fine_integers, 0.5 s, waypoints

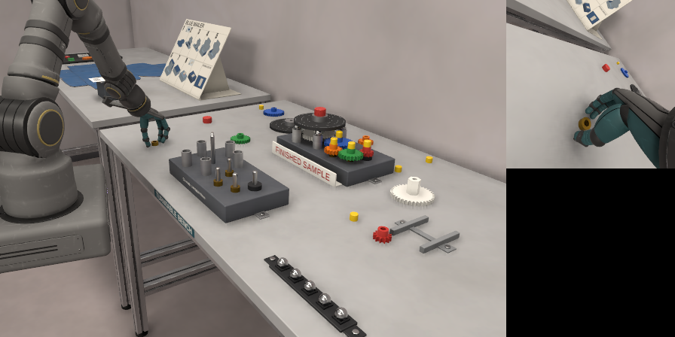R 316 400 13, 0 0 -100, 82 57 0, 34, tips 13 16 105, 18 63 105, 4 62 106. Base. Camera 205 -860 457, 28 87 -40, 95 -31 0
31622,39967,1254,-14468,-27851,-3,3414,1293,1585,10508,1773,6278,10537,381,6239,10552,0,0,0

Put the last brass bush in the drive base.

31647,39906,1188,-14653,-27839,-53,1509,1301,2657,10413,1771,5356,10538,383,5173,10553,0,0,0
